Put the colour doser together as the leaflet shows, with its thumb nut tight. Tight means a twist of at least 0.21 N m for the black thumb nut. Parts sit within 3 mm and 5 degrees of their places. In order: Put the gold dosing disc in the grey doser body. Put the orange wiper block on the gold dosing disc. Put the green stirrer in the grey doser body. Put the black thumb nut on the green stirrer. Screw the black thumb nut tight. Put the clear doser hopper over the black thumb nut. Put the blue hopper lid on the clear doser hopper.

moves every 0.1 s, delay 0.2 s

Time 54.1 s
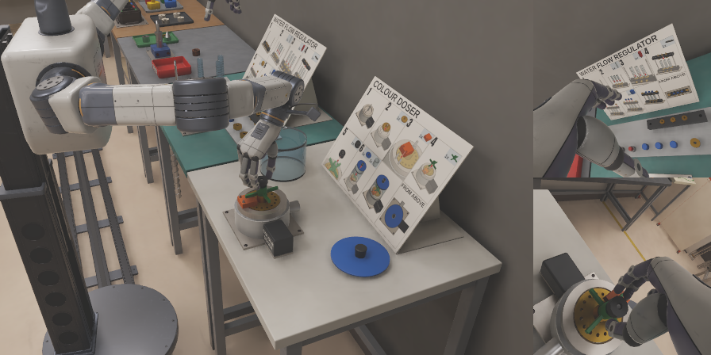C533 R496668504501600500433500426036t515521624i524572625m506573625r490540566l479539560e470598461 L466606637500600500427500432096t515512623i521394624m504394625r487393622l472396602e394583678

Rt500505500i500494500
R500500500500502500500t500499500i500494500m500495500
R500500499500502500500t500503499i500499500m500500499
R500500499500505500500t500510498i499498499m500498499r500500498l500500498
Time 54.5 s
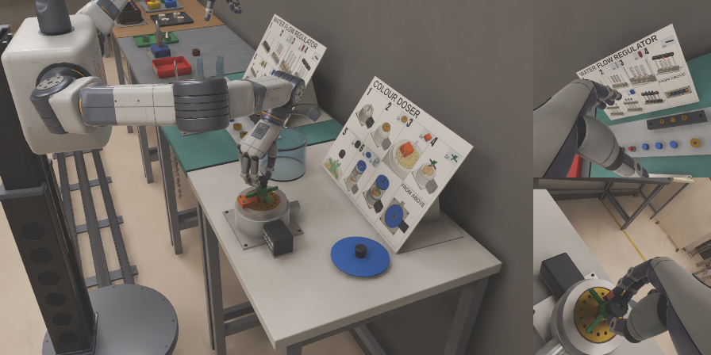C533 R496668505501600500432500427024t515526625i524566626m506565625r490540566l479539560e470598461 L466606637500600500427500432096t515512623i521394624m504394625r487393622l472396602e394583678

R500500500500521500500t501515496i499497498m500497498r500500497l501500497
R500500500500539500500e498504493
R500500499500552500500t502514496i499495498m500495498r500500497l501501497
R499500499500556500500t502514496i499494498m500494498r500500497e491506478
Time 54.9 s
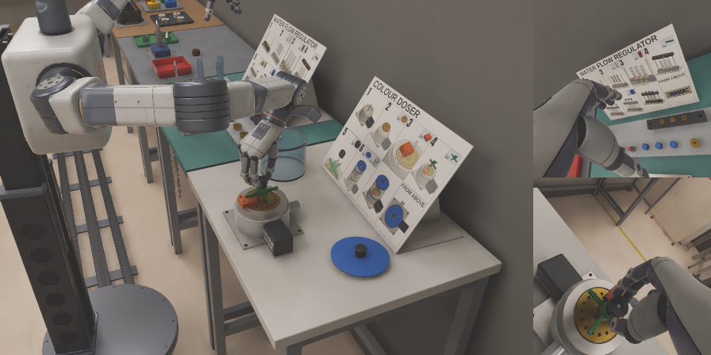C533 R496668505501600500424500435023t515527624i524565625m506565625r490540564l479539558e470599460 L466606637500600500427500432096t515512623i521394624m504394625r487393622l472396602e394583678

R499500499500558500500t503516496i499493498m499493498l500500498
R499500499500558500500r500500497l500500498e483504467
R499500499501559500500l500500498
R499500499501558500500m500494498r500501497l500501498e473500460
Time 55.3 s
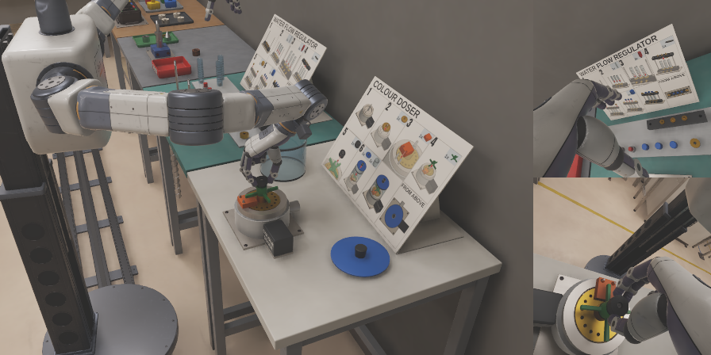C533 R496668505501600499400501503022t514528624i524565625m506564624r490540561l479540555e467601453 L466606637500600500427500432096t515512623i521394624m504394625r487393622l472396602e394583678

R499500499501558500500
R499500499501557500500
R499500499501558500500r500501499l500501498e463501461
R499500500501558500500
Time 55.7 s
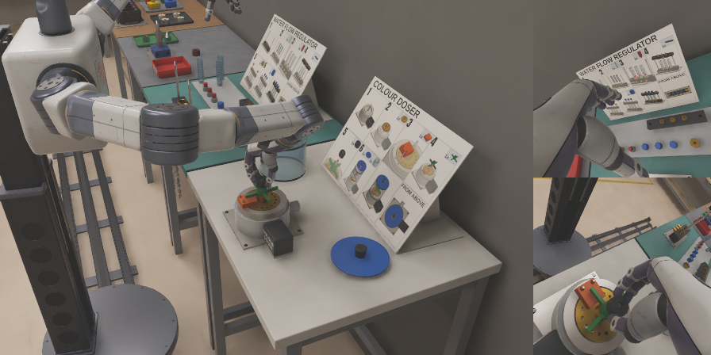C533 R496668505500600498440501580021t515528624i524565625m506564624r490541557l478541553e453602434 L466606637500600500427500432096t515512623i521394624m504394625r487393622l472396602e394583678

R499500500501552500500
R499500500501547499500r499501499e472499479
R499500500500543499500
R499500501500540500500
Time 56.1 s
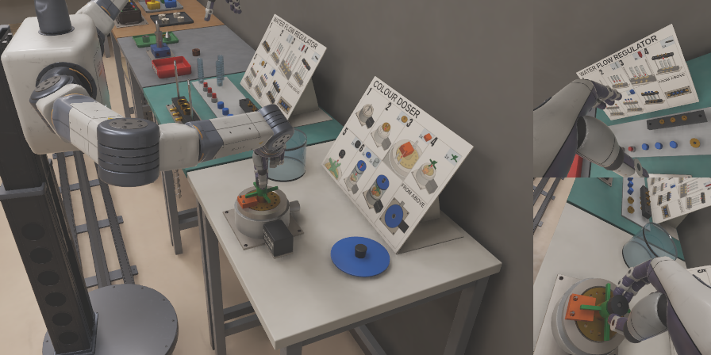C533 R496668504499600499503501600021t515529624i524566625m506565625r490541557l478542551e443602425 L466606637500600500427500432096t515512623i521394624m504394625r487393622l472396602e394583678

R499500501501538500500e488504492
R499500501501538500500e492510494
R499500501500539500500e498515497
R499500501500540500500e505514502
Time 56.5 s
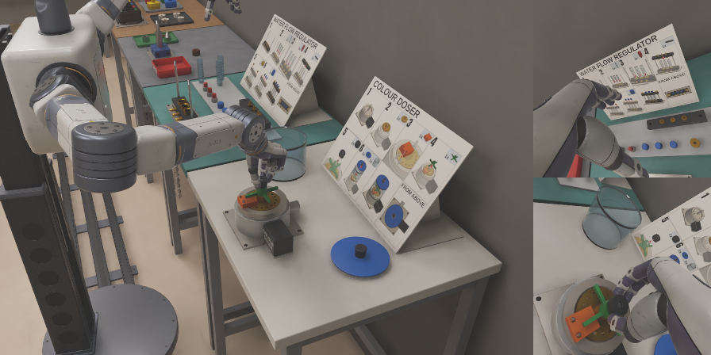C533 R496668504499600500561501579021t515529624i524566625m506565625r490542556l478542551e435603420 L466606637500600500427500432096t515512623i521394624m504394625r487393622l472396602e394583678

R499500501500543499500
R500500501500547499500
R500500501500551499500
R500500501500555500500
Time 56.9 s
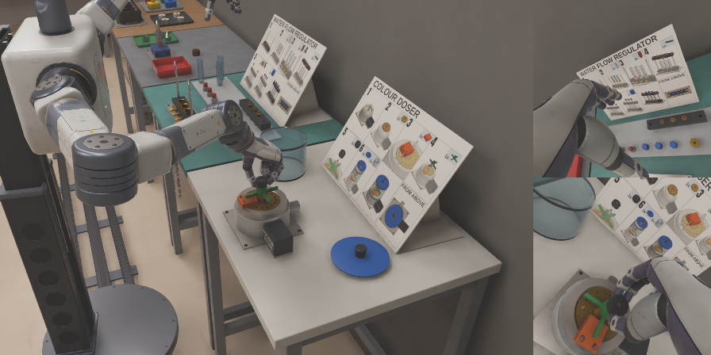C533 R496668504499600501591501541021t515529624i524566625m506565625r490542556l478542551e436606420 L466606637500600500427500432096t515512623i521394624m504394625r487393622l472396602e394583678

R501500501499557500500e545491541
R501500501499557500500
R501500501499558500500e540495549
R501500501499558500500e534491549
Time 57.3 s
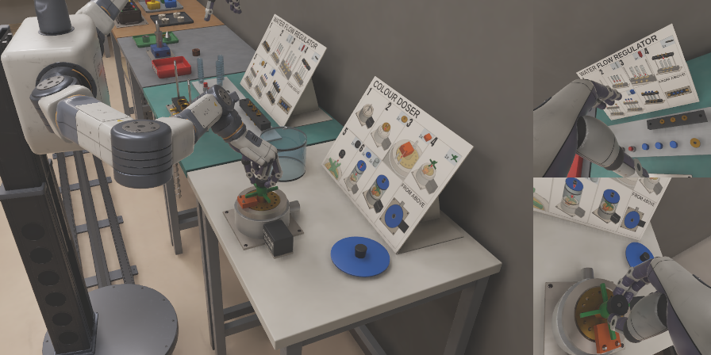C533 R495668504500600502595501470021t515528624i524566625m506564625r490542556l478542551e451604431 L466606637500600500427500432096t515512623i521394624m504394625r487393622l472396602e394583678

R501500501499558501500e527475550
R501500500499558501500e519469545
R501500500499552500500e512474535
R500500499499532500500
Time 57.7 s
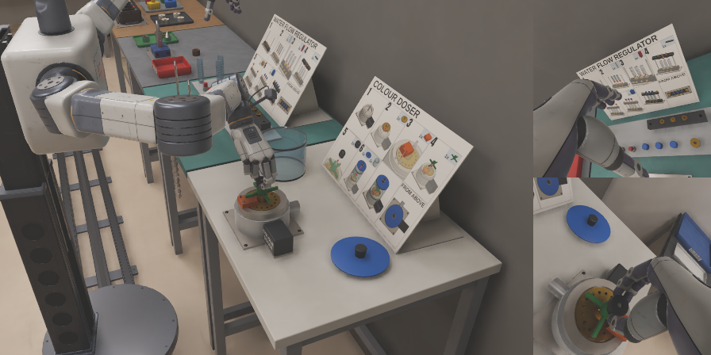C533 R496668505501600501537501407021t515528624i524565625m506564625r490542556l478542551e466596454 L466606637500600500427500432096t515512623i521394624m504394625r487393622l472396602e394583678

R500500499
hold
hold
Rt502514496r500501500
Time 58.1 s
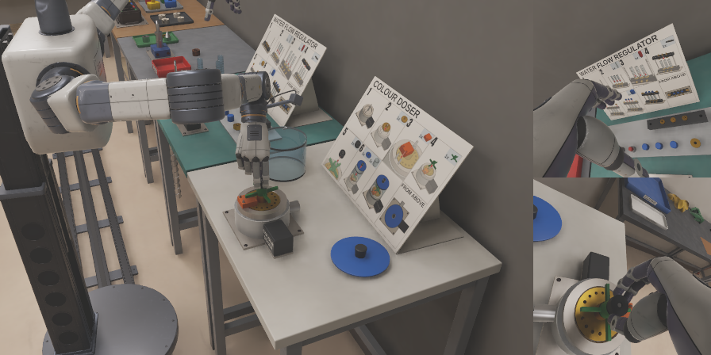C533 R496668505501600500500500400021t515528624i524565625m506564625r490542556l478542551e468593459 L466606637500600500427500432096t515512623i521394624m504394625r487393622l472396602e394583678

R501500499500495500500t501506498i500497499m500497499
R501500499500478500500t500499500i500501500m500501500r500499500
R501500499500459500500t500498500i500503500m500503500r500499500e490493483
R500500499500447500500t500496500i500505500m500505500
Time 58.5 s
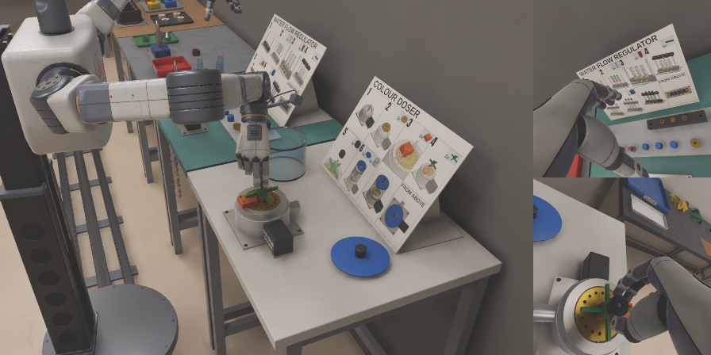C533 R496668505501600500502500400022t515528624i524565625m506564625r490543556l478542551e468593458 L466606637500600500427500432096t515512623i521394624m504394625r487393622l472396602e394583678

R499500500500443500500t499495500i500506500m500507500r500499502l500499501
R499500500500443500500t500495500i500503500r500499506l501498505e473499458
R500500500500443500500t500498500r500499505l500499504e468509453
R500500500500443500500i500500501l500499503
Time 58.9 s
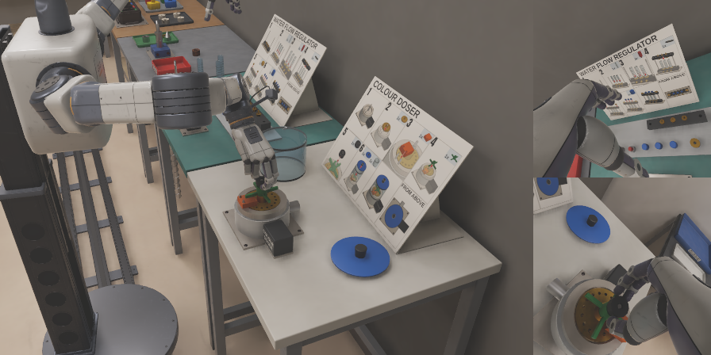C533 R496668505500600501569500428033t515523624i524571625m506571625r490541557l478541551e459591444 L466606637500600500427500432096t515512623i521394624m504394625r487393622l472396602e394583678

R500500499500444499500r500500502l501498503
R500500499501446499500r500500502l501498503
R499500500501448500500r500500502
R500499500501453500500m501500501r500500502l500500502
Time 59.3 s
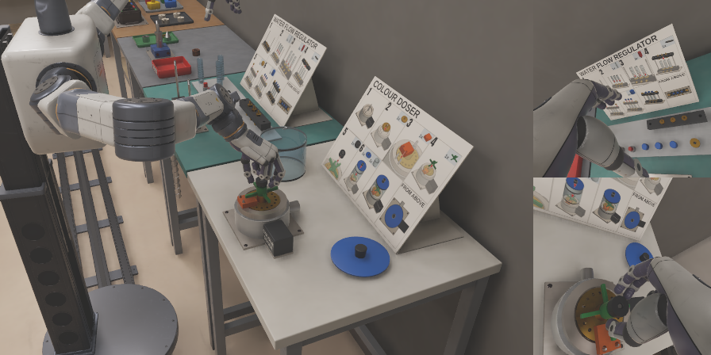C533 R496668504500600500600500498036t515521624i524572626m506572625r490540562l479539556e444598426 L466606637500600500427500432096t515512623i521394624m504394625r487393622l472396602e394583678

R501500500501458500500r500500502
R501500500501461500500r500500502
R501500500501463500500l500501501
R501499500501463500500e501507500
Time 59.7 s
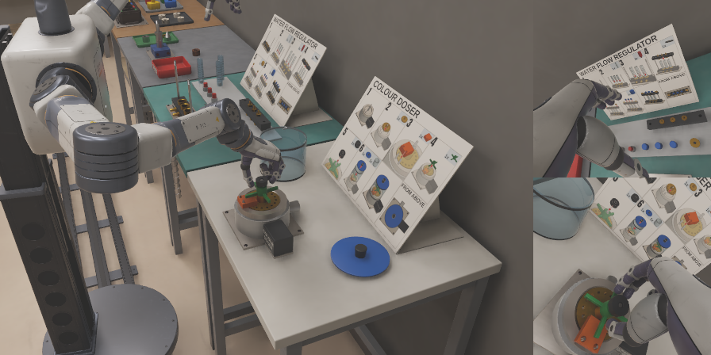C533 R495668504499600499585501553036t515521624i524572626m507573625r490540565l478538559e436602420 L466606637500600500427500432096t515512623i521394624m504394625r487393622l472396602e394583678

R501500500501463500500e506512502
R501500500500460500500e511514505
R500500500500456500500e518513511
R500500500500452500500
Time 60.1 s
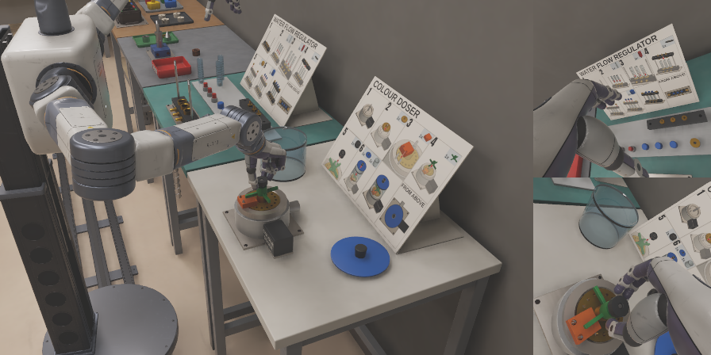C533 R496668505499600500542500591036t515521624i524572626m507573626r490540566l478539560e437606420 L466606637500600500427500432096t515512623i521394624m504394625r487393622l472396602e394582678

R500500501500448500500
R500500501500444500500
R500500501500442501500
R500500500499442501500e538500540
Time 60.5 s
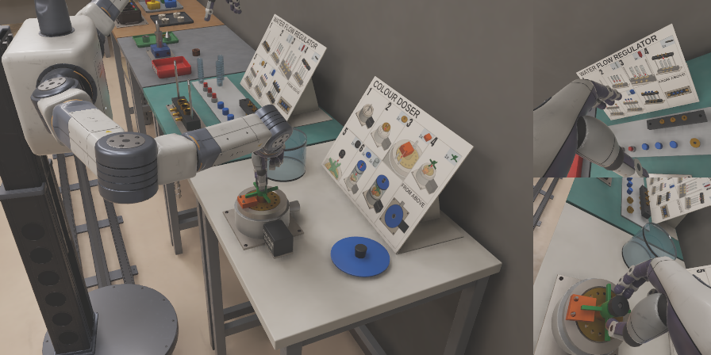C533 R496668504500600499486501599036t515521624i524572626m507573626r490540566l478539560e445609426 L466606637500600500427500432096t515512623i521394624m504394625r487393622l472396602e394583678

R500501500499442500500e533495540
R500501500499442500500e530490542
R500501500499443500500
R501499500498443500500
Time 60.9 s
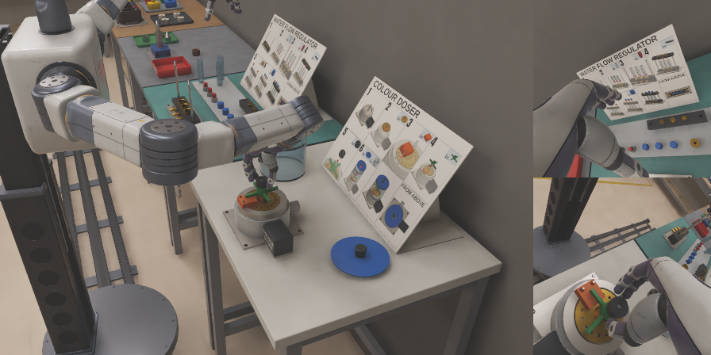C533 R496668505500600500419500559036t515521624i524572626m507573626r490540566l478539560e459609440 L466606637500600500427500432096t515512623i521394624m504394625r487393622l472396602e394582678

R501500499498442499500e516492531
R500500499498442499500e512482528
R500499500499442499500e508470526
R500499500499449499500
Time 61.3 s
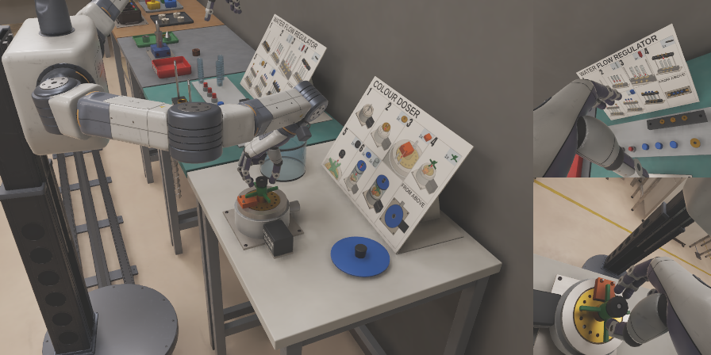C533 R496668505500600500403500474036t515521624i524572626m507573626r490540566l478539560e469605456 L466606637500600500427500432096t515512623i521394624m504394625r487393622l472396602e394583678

R501499499499469499500e501485509
R500500499499488500500
hold
hold
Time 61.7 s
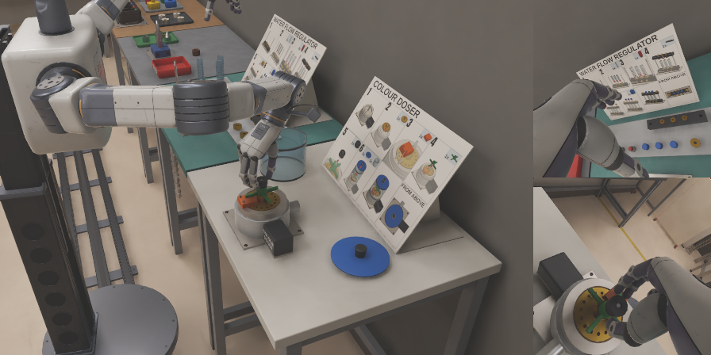C533 R495668505501600500432501427036t515521624i524572626m507573626r490540566l478539560e470599460 L466606637500600500427500432096t515512623i521394624m504394625r487393622l472396602e394583678

R500500500500501500500t500502500i500497500m500497500
R500500500500502500500t500510500i500494500m500494500
R500500500500502500500i500494500
R500501499500502500500t500504500i500494500m500494500
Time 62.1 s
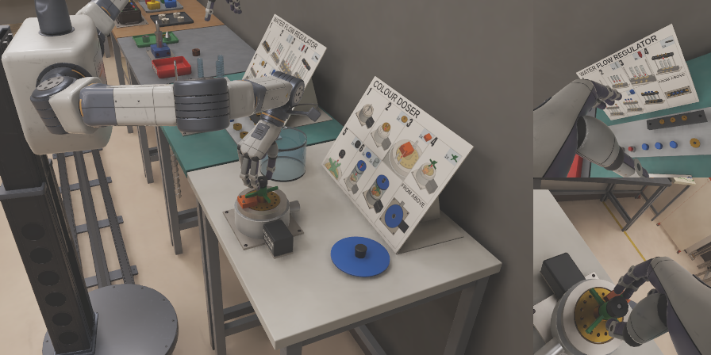C533 R496668505501600500433500426035t515522624i524571626m507572626r490540566l478539560e470598461 L466606637500600500427500432096t515512623i521394624m504394625r487393622l472396602e394583678

R500501499500502500500t500501499i500498499m500499499
R500500499500505500500t501508498i499496499m499497499r500500499l501500499
R500500500500521500500t502515496i499494498m499495498r500500497l501500497
R500501500500539500500t502518495i499493498m499493497
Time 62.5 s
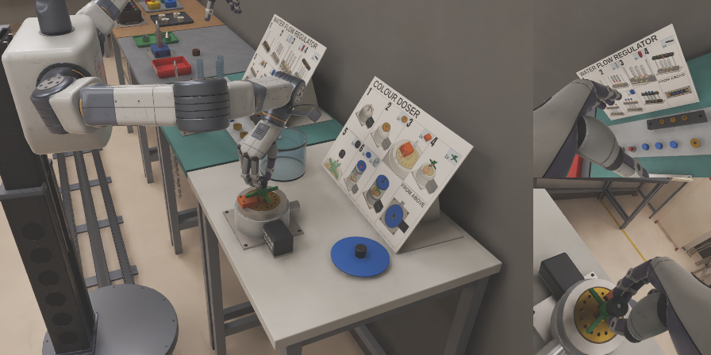C533 R496668505501600500431500428025t515526624i524565625m507566625r490540566l478539560e470598461 L466606637500600500427500432096t515512623i521394624m504394625r487393622l472396602e394583678

R500501499500551500500i499493498r500500497l501500497e494506484
R500500499500556500500t503517496i499492498m500493498r500500497l501501497
R499500499500558500500t503517495m500494498e487505472
R499500499500558500500r500500497l500500498
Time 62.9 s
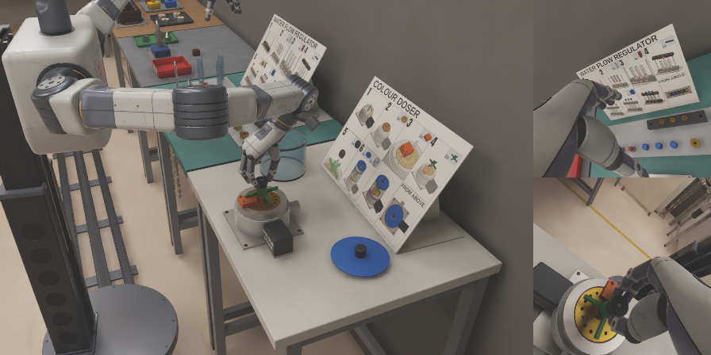C533 R496668505501600499407500464021t514528624i524565625m506564624r490540563l479539557e469601458 L466606637500600500427500432096t515512623i521394624m504394625r487393622l472396602e394583678

R499500499501558500500r500501497l500500498e478503462
R499500499501558500500
R499500499501558500500e469500459
R499500499501558500500r500501498l500501498
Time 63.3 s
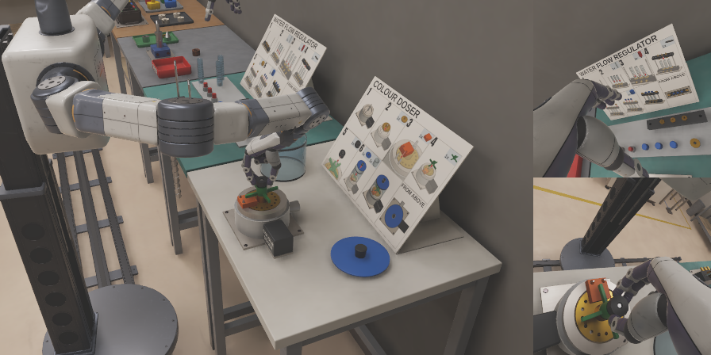C533 R496668505500600498409501541021t514528624i524564625m506564625r490540559l479540554e463602446 L466606637500600500427500432096t515512623i521394624m504394625r487393622l472396602e394583678

R499500500501558499500e462499461
R499500500501557499500
R499500500501553499500t504517495i498491497m500493497r499501499l500501499
R499500500501548500500e472498479
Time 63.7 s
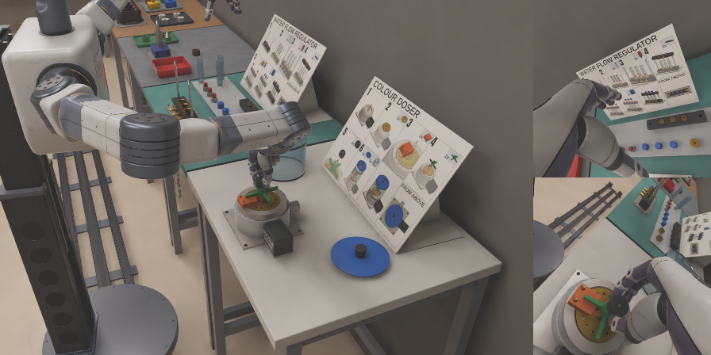C533 R496668504499600499466501594021t514528624i524565625m506565625r490542557l479541551e449603430 L466606637500600500427500432096t515512623i521394624m504394625r487393622l472396602e394583678

R499500500500544500500
R499500500500540500500
R499500501500538499500e487507490
R499500501500538499500e493513494
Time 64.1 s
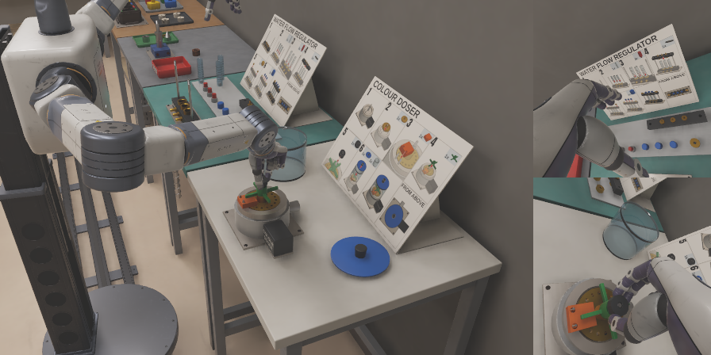C533 R496668504499600499540501592021t514528624i523565625m506565624r490542556l478542551e437601421 L466606637500600500427500432096t515512623i521394624m504394625r487393622l472396602e394583678

R499500500500539499500e497514496
R499500501500540499500
R499500501500544499500
R500500501500548499500
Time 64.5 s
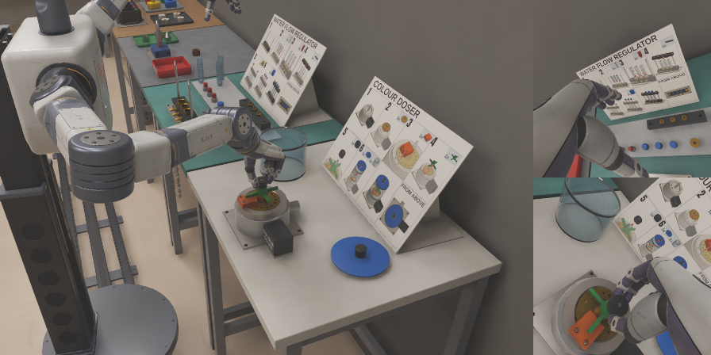C533 R496668504499600500576501565021t514528624i523565625m506565624r490542556l478542551e435605419 L466606637500600500427500432096t515512623i521394624m504394625r487393622l472396602e394583678

R500500501500552500500
R500500501500554500500e541489536
R500500501500556499500
R500500501499558499500
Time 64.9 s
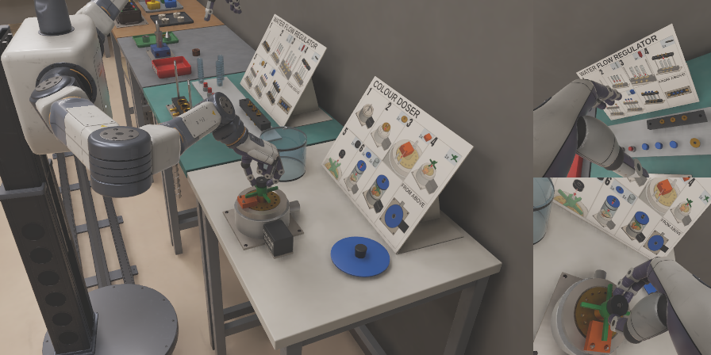C533 R496668504499600501600501506021t515528624i523565625m506564624r490542556l478542551e443605425 L466606637500600500427500432096t515512623i521394624m504394625r487393622l472396602e394583678

R501500501499558500500e539496548
R501500501499557501500e532491546
R501500501499557500500e525480545
R501500500499558500500e519475544
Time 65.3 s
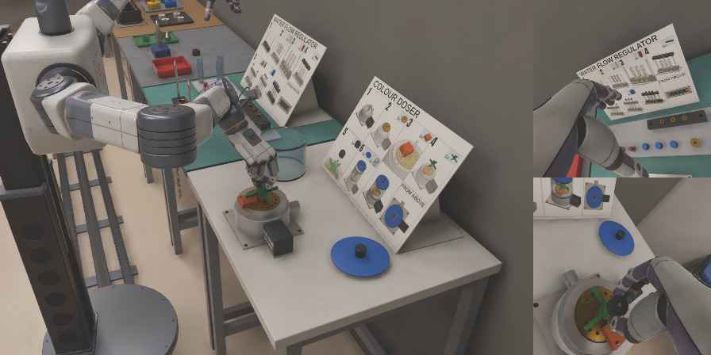C533 R495668504501600502575501433021t515528624i523565625m506564624r490542556l478542551e459602441 L466606637500600500427500432096t515512623i521394624m504394625r487393622l472396602e394583678

R501500500499550500500e512478534
R501500500499529500500
hold
hold
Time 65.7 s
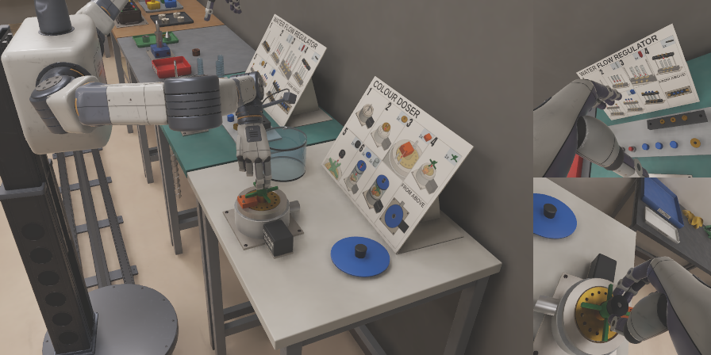C533 R496669505502600500503500400021t514528624i523565625m506564624r490542556l478542551e468593459 L466606637500600500427500432096t515512623i521394624m504394625r487393622l472396602e394583678

hold
Rt503514496i499492498m500495498r500501500
R501500499500495500500t501506499i500497499m500498499
R501500499500477500500t500499500i500501500m500501500r500499500e495494492
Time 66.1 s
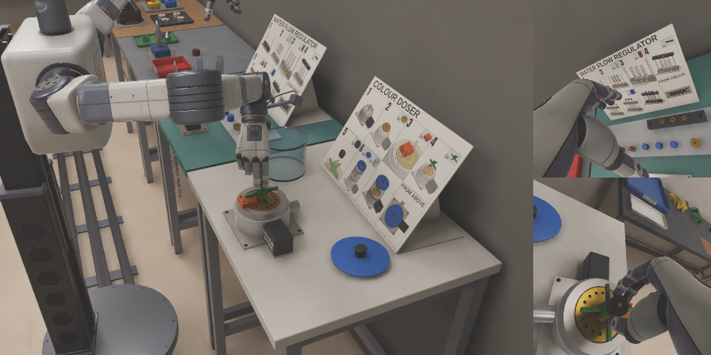C533 R496668505501600500499500400021t514528624i523565625m506564624r490543556l478542551e468593459 L466606637500600500427500432096t515512623i521394624m504394625r487393622l472396602e394583678

R501500499500458500500t500497500i500503500m500503500r500499500
R500500499500447500500t500496500i500505500m500505500
R499500500500444500500t500495500i500506500m500506500r500499504l501498502e479496465
R500500500500444500500i500504500m500505501l501498505
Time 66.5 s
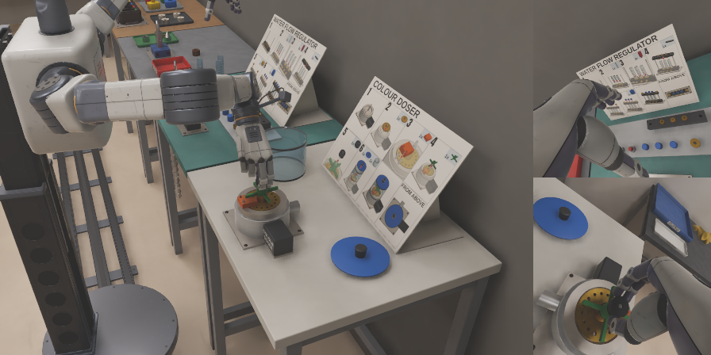C533 R496669505501600500537500407026t515525624i524567625m506566624r490542556l478542551e466592455 L466606637500600500427500432096t515512623i521394624m504394625r487393622l472396602e394583678

R499500501500443500500t500498500r500498504l500499504e468512451
R499500500500443500500r500499505l500499503
R500499499500443500500
R501499499501445499500r500501503l500500502
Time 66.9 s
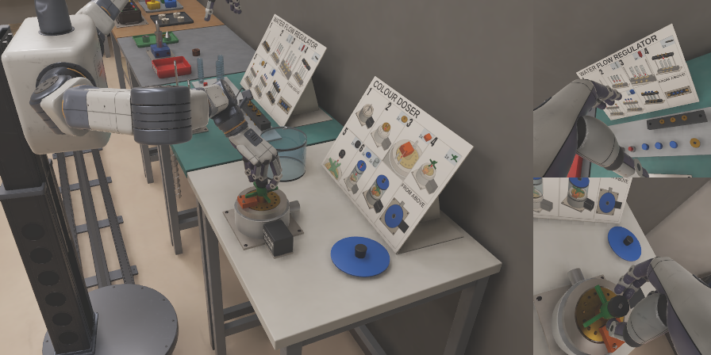C533 R495669505499600500595501469036t514521624i524572625m506572625r490540561l478540555e452595435 L466606637500600500427500432096t515512623i521394624m504394625r487393622l472396602e394583678

R500500500501448499500r500500502l501500502
R500500500501453500500r500500502e471510477
R501500500501458500500l500500502
R501500500501461500500l500500502
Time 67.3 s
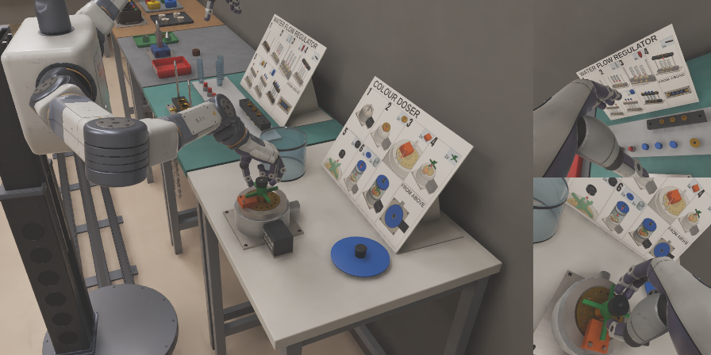C533 R495669505500600500594500533036t514521624i524572625m506572625r490540565l479539557e440600423 L466606636500600500427500432096t515512623i521394624m504394625r487393622l472396602e394583678

R501500499501462500500
R501499499501463500500e501509500
R501499500500464500500
R501500500500461500500e512513506
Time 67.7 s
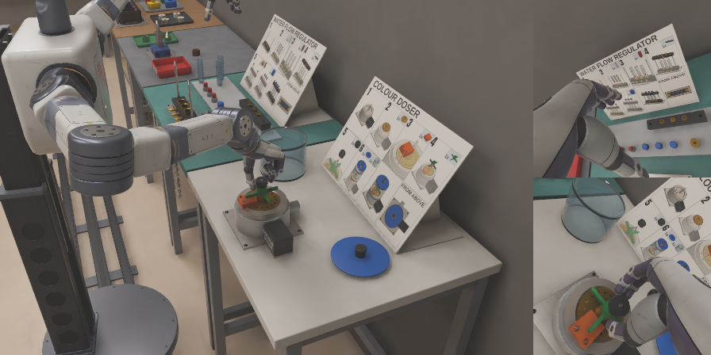C533 R496668504500600500564500577036t514521624i524572625m506572625r490540566l479539559e435602420 L466606637500600500427500432096t515512623i521394624m504394625r487393622l472396602e394583678

R501500501500457500500e518516510
R500501500500454501500
R500500501500449500500
R500500501500445500500
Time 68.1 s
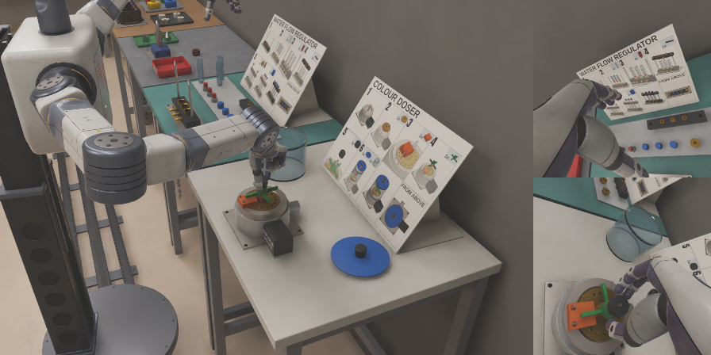C533 R496668504499600499513501599036t514521624i524572625m506572625r490540566l479539559e439607422 L466606637500600500427500432096t515512623i521394624m504394625r487393622l472396602e394583678

R500500501500442500500e537500535
R500500500500442500500
R500500500499443500500
R500500500499443500500e531493542
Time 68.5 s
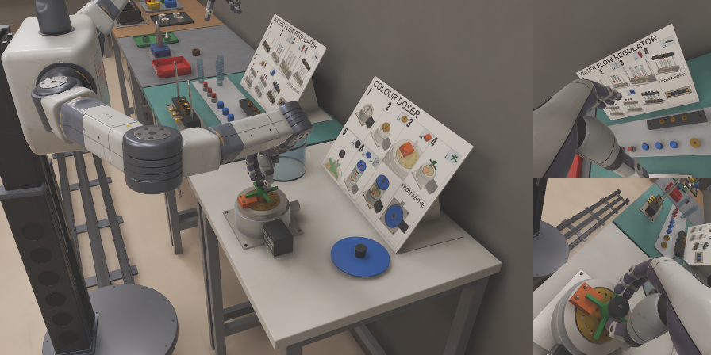C533 R496668505500600500441500581036t514521624i524572625m506572625r490540566l479539559e452609432 L466606637500600500427500432096t515512623i521394624m504394625r487393622l472396602e394583678

R500500500498442500500
R501499500498442500500e521490537
R501500500498443499500
R501500499499443499500e512483528
